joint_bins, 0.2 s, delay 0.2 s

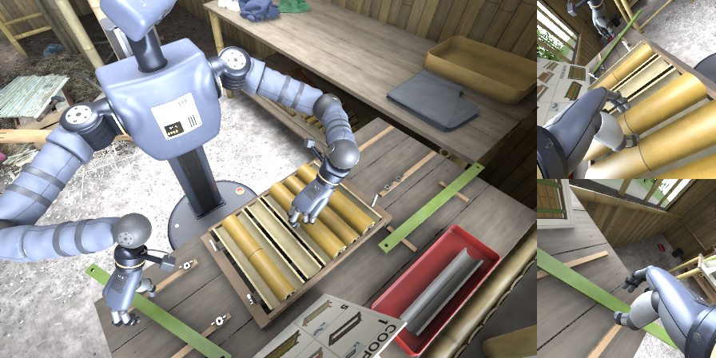R joints 78 56 -81 118 50 -111 116, 496 -305 847, 0 0 -100, 49 -87 0, 47, tips 15 16 124, 23 78 125, 6 78 125, -10 40 66, -22 39 60. L joints 57 44 -47 95 94 -83 -45, 522 169 850, 0 0 -100, -7 100 0, 52, tips 15 -14 124, 24 -81 125, 6 -80 125, -10 -40 66, -21 -39 60. Torso joints 575. Base. Camera 840 -104 1552, -55 29 -79, 54 84 -7

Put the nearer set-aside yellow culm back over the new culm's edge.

128 128 128 128 128 128 128 125 128 128 128 128 128 128 128 128 128 128 128 128 128 128 128 128 128 128 128 128 128 128 112 128 124 128 128 132 128 128 132 128 128 128 128 128 128 128 128 128 128 128
